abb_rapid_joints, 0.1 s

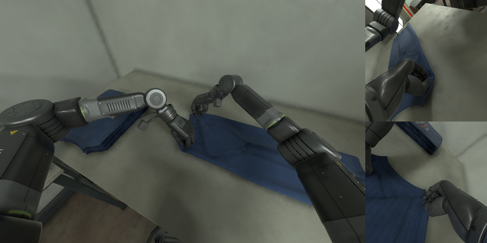R joints 80 19 -60 66 81 -70 -31, 623 -32 15, 0 0 -100, 35 94 0, 0, tips 17 49 119, 21 60 124, 4 59 124, -12 58 122, -27 60 110. L joints 96 35 -92 99 116 -62 -55, 438 41 17, 0 -1 -100, 35 94 -1, 0, tips 17 -47 119, 21 -60 125, 4 -57 123, -13 -58 122, -28 -60 110. Torso joints 181. Base. Head 5 38. Camera 162 8 461, 67 7 -74, 9 -100 -1
T_ROB_R: MoveAbsJ [79.6,18.7,-59.8,66.5,81.2,-70.1,-31.0], vmax, fine, tool0;
T_ROB_R: g_MoveTo 0.0;
T_ROB_R: Set_thumb [16.8,49.3,118.5];
T_ROB_R: Set_index [21.0,60.4,124.4];
T_ROB_R: Set_middle [3.8,58.9,123.7];
T_ROB_R: Set_ring [-12.3,58.2,122.0];
T_ROB_R: Set_little [-27.4,60.0,109.6];
T_ROB_L: MoveAbsJ [96.0,35.2,-92.2,98.9,116.3,-62.1,-55.2], vmax, fine, tool0;
T_ROB_L: g_MoveTo 0.0;
T_ROB_L: Set_thumb [16.9,-47.3,119.0];
T_ROB_L: Set_index [20.6,-59.6,124.6];
T_ROB_L: Set_middle [4.3,-57.4,123.1];
T_ROB_L: Set_ring [-12.7,-57.8,121.6];
T_ROB_L: Set_little [-27.9,-59.6,109.6];
Set_torso [180.6];
Set_base [0.0,0.0,0.0];
Set_head [5.1,38.0];

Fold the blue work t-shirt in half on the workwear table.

T_ROB_R: MoveAbsJ [79.3,19.0,-59.9,66.5,81.1,-70.2,-31.2], vmax, fine, tool0;
T_ROB_R: Set_thumb [18.8,64.2,110.2];
T_ROB_R: Set_index [20.1,44.3,118.1];
T_ROB_R: Set_middle [4.6,52.7,121.4];
T_ROB_R: Set_ring [-12.3,56.7,121.9];
T_ROB_R: Set_little [-27.4,58.4,109.6];
T_ROB_L: MoveAbsJ [95.9,34.8,-92.5,98.9,115.8,-61.8,-54.9], vmax, fine, tool0;
T_ROB_L: Set_thumb [19.1,-64.7,110.7];
T_ROB_L: Set_index [19.7,-44.0,118.3];
T_ROB_L: Set_middle [4.3,-53.0,121.9];
T_ROB_L: Set_ring [-12.7,-56.3,121.6];
T_ROB_L: Set_little [-27.9,-57.6,109.6];
Set_base [0.0,-0.1,0.0];
